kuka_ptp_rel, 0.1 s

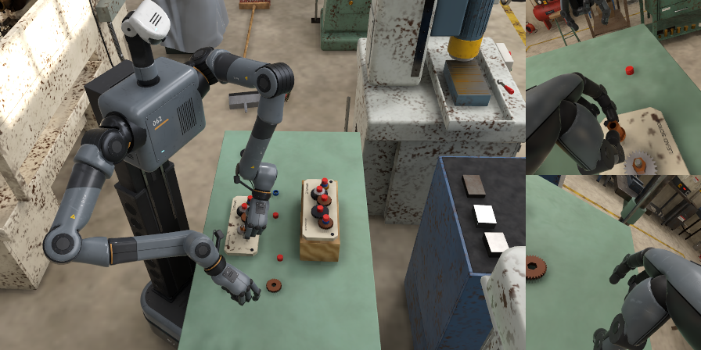R joints 18 69 -54 121 19 -52 65, 509 -221 116, 0 0 -100, 99 12 0, 43, tips 17 6 120, 27 87 121, 6 44 75, -13 40 67. L joints 107 18 -146 121 142 36 0, 356 9 62, -28 -22 -93, -66 75 2, 2, tips 17 -32 107, 25 -57 109, 6 -45 64, -13 -42 57. Torso joints 811. Base. Camera 1051 -772 1358, -44 56 -70, 82 57 -5

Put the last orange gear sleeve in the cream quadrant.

R: PTP_REL {A1 0.06, A2 -0.04, A3 -0.02, A4 -0.06, A5 0.06, A6 -0.01, A7 -0.04}
R: GRIP(43.0)
L: PTP_REL {A1 -1.52, A2 -0.56, A3 -0.16, A4 -1.41, A5 -0.27, A6 0.09, A7 -0.19}
L: GRIP(0.0)
L: SET_index({index_x 0.0, index_y 1.2, index_z -1.2})
L: SET_ring({ring_x -0.2, ring_y -1.7, ring_z -1.7})
